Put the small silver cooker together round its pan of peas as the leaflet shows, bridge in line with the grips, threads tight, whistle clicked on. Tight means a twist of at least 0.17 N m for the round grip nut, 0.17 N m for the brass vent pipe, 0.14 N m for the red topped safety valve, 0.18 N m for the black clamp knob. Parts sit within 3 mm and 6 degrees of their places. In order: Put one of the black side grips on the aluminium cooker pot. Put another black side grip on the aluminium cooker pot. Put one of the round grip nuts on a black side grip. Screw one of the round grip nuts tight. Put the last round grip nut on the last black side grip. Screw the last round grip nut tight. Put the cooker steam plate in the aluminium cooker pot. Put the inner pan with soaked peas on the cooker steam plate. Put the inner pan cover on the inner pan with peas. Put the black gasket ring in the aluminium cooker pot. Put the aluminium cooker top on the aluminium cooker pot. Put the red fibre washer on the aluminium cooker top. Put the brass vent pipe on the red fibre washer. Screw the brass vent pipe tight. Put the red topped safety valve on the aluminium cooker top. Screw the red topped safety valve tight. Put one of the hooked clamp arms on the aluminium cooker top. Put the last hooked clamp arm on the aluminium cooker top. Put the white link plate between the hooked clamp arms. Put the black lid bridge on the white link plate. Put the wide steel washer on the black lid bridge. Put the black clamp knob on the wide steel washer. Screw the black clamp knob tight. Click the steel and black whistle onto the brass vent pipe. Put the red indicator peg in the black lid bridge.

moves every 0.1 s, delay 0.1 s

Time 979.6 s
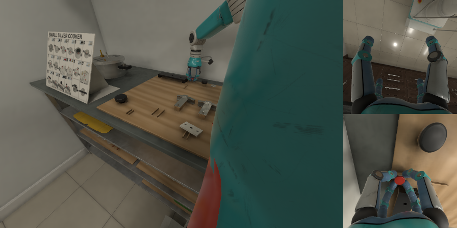C538 R531566425501600500410501456020t500483623i516500623m500516623r483500623e551484362 L412535193500600499586501550126t500573623i573500623m500427623r427500623e404466123 E440538

R501492499
R502492499
R502493500
R501496500
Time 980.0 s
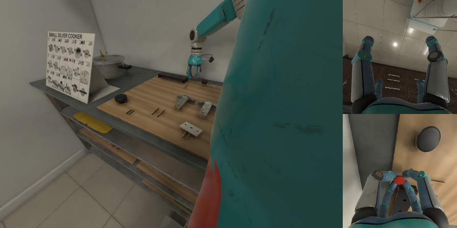C538 R532563425501600500410501456020t500483623i516500623m500516623r483500623e553481362 L412535193500600499586501550126t500573623i573500623m500427623r427500623e404466123 E440538

hold
hold
R500495498500499500500
R499492497
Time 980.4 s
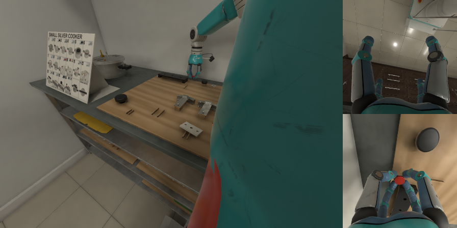C538 R532562425501600500410501456020t500483623i516500623m500516623r483500623e553481362 L412535193500600499586501550126t500573623i573500623m500427623r427500623e404466123 E440538

R499488497500498500500
R499486496500497501500e507485500
R498483495500496501500
R497482494500495500500
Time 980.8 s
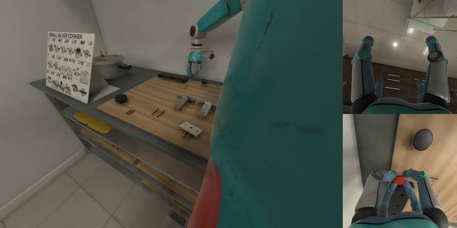C538 R531558424501600500412501453020t500483623i516500623m500516623r483500623e555476362 L412535193500600499586501550126t500573623i573500623m500427623r427500623e404466123 E440538

R496482493500493500500
R496483492500491500500
R496485491500487500500
R494485489500484500500
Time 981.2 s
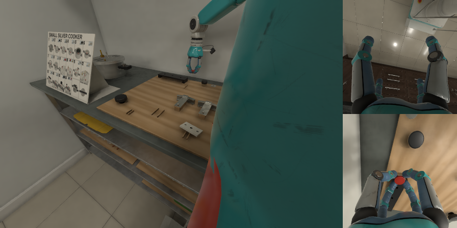C538 R529552421501600500417501444020t500483623i516500623m500516623r483500623e559470361 L412535193500600499586501550126t500573623i573500623m500427623r427500623e404466123 E440538

R493485487500483500500
R494485486500483500500
R493486485500483500500
R493486484500483500500
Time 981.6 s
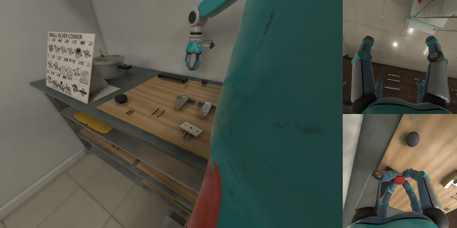C538 R526546416501600500434501425020t500483623i516500623m500516623r483500623e563464360 L412535193500600499586501550126t500573623i573500623m500427623r427500623e404466123 E440538

R493485485500483500500
R494485486500483500500
R495486486499483500500
R495486485499484501500
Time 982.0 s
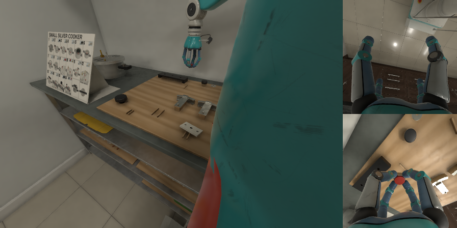C538 R523540409501600501458501409020t500483623i516500623m500516623r483500623e568458358 L412535193500600499586501550126t500573623i573500623m500427623r427500623e404466123 E440538

R494485485500484501500
R494485486500483500500
R494485487500483500500
R494486487500483500500t500510495i486499493m500486493r514499493
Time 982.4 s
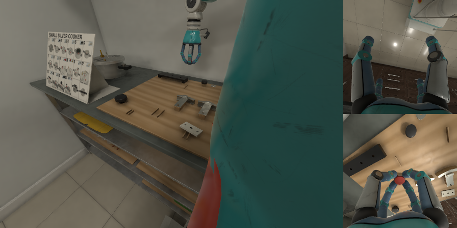C538 R521535403500600501479501402020t500483623i516500623m500516623r483500623e570455356 L412535193500600499586501550126t500573623i573500623m500427623r427500623e404466123 E440538

R494487487500483500500
R493487487500483500500
R493488488500485500500
R495489491500488500500
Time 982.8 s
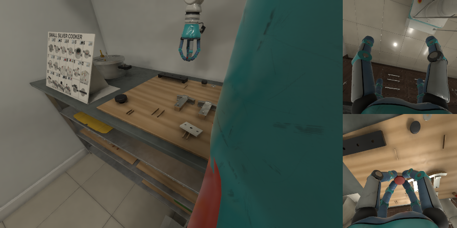C538 R518530397500600501505501400020t500483623i516500623m500516623r483500623e571452355 L412535193500600499586501550126t500573623i573500623m500427623r427500623e404466123 E440538

R497491492500491500500
R498493493500494500500
R499496496
hold
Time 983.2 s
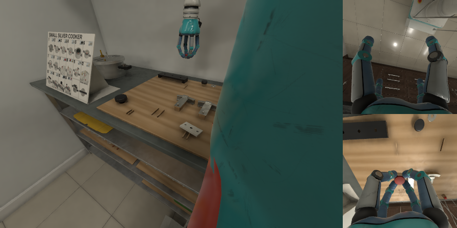C538 R516526394500600501519501402020t500483623i516500623m500516623r483500623e572450354 L412535193500600499586501550126t500573623i573500623m500427623r427500623e404466123 E440538

hold
hold
B504500500
B512500499
R499499500 B520500499
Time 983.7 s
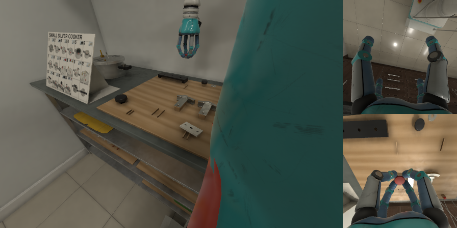C538 R516526394500600501520501402020t500483623i516500623m500516623r483500623e572450354 L411535193499600499586501550126t500573623i573500623m500427623r427500623e403466123 E440538

B527500498
B535500498
B543500497
B550500496
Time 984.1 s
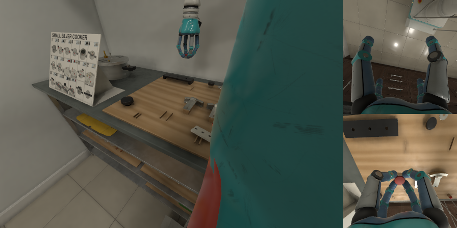C538 R518525393500600501519501402020t500483623i516500623m500516623r483500623e574448353 L413533193499600499587501550126t500573623i573500623m500427623r427500623e404464123 E440538

B555500496
B560499496
B564499496
B568499499
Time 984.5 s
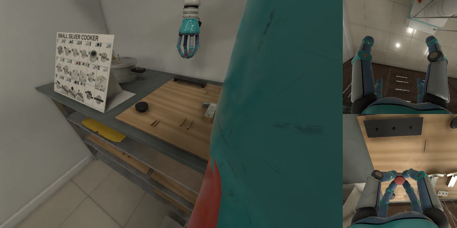C538 R516526394500600501519501402020t500483623i516500623m500516623r483500623e572449354 L410534194500600499587501550126t500573623i573500623m500427623r427500623e402465124 E440538

B569499500
B570499499
B570499499
B569499500
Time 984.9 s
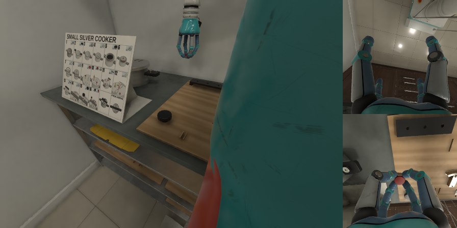C538 R515528395500600501519501402020t500483623i516500623m500516623r483500623e572451355 L410536195500600499587501550126t500573623i573500623m500427623r427500623e402467124 E440538

B567499500
B565499500
Ri486499493r514499493 B560499500
Ri486499493r514499493 B555499500
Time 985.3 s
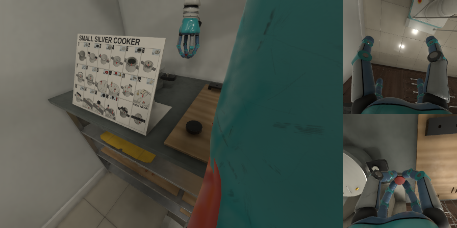C538 R513528397500600501519501402020t500483623i516500623m500516623r483500623e568451359 L408536197500600499587501550126t500573623i573500623m500427623r427500623e398467129 E440538

Ri486499493r514499493 B549499501
Ri486499493r514499493 B543499502
Ri486499493r514499493 B536499503
Ri486499493r514499493 B528499503
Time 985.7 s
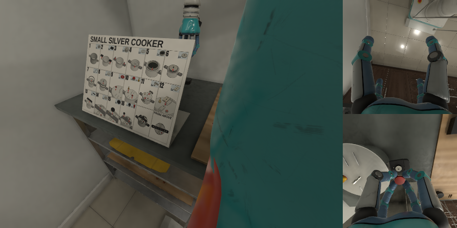C538 R515527395500600501518501402020t500483623i516500623m500516623r483500623e570450356 L409535196500600499587501549126t500573623i573500623m500427623r427500623e399466127 E440538

Ri486499493r514499493 B520499504
Ri486499493r514499493 B512499505
Ri486499493r514499493
Ri486499493r514499493
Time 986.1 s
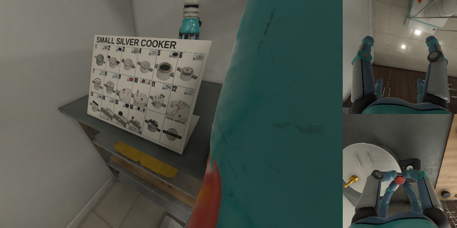C538 R518526391500600501519501402020t500483623i516500623m500516623r483500623e575450351 L413535192500600499587501550126t500573623i573500623m500427623r427500623e405466121 E440538

Ri486499493r514499493
Ri486499493r514499493
Ri486499493r514499493
Ri486499493r514499493
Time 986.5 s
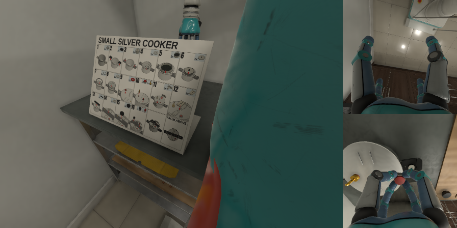C538 R519526391500600501519501402020t500483623i516500623m500516623r483500623e575450352 L413535192499600499587501550126t500573623i573500623m500427623r427500623e405466122 E440538

Ri486499493r514499493
Ri486499493r514499493
Ri486499493r514499493
Ri486499493r514499493
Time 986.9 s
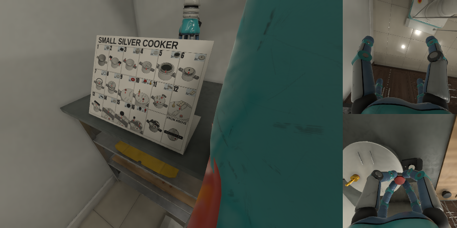C538 R519526391500600501519501402020t500483623i516500623m500516623r483500623e575450351 L413535192500600499587501550126t500573623i573500623m500427623r427500623e405466122 E440538

Ri486499493r514499493
Ri486499493r514499493
Ri486498493r514499493
Ri486498493r514499493
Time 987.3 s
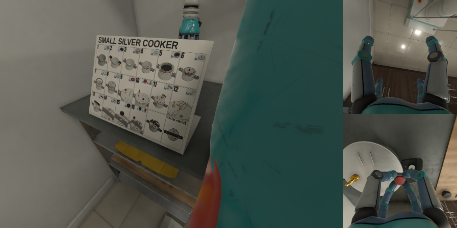C538 R519526391500600501519501402020t500483623i516500623m500516623r483500623e575450351 L413535192500600499587501550126t500573623i573500623m500427623r427500623e405466122 E440538

Ri486498493r514498493
R500499499i486498493r514498493
R497499498i486498493r514498493
R495499497500499500500i486498493r514498493
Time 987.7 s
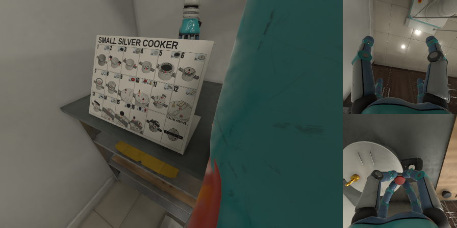C538 R519527391500600501519501402020t500483623i516500623m500516623r483500623e575450351 L413535192500600499587501550126t500573623i573500623m500427623r427500623e405466122 E440538

R493499496500498500500i486498493r514498493
R492499495500498500500i486498493r514498493
R491499494500498500500i486498493r514498493
R490499493500497500500i486498493r514498493
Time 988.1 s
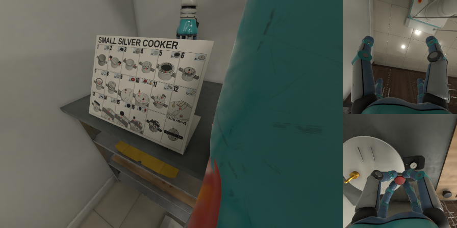C538 R516527390500600501521501402020t500483623i516500623m500516623r483500623e574451352 L413535192500600499587501550126t500573623i573500623m500427623r427500623e405466122 E440538

R490500492500497500500i486498493r514498493
R489500491500497500500i486498493r514498493
R489500491500497500500i486498493r514498493
R489500492500497500500i486498493r514498493
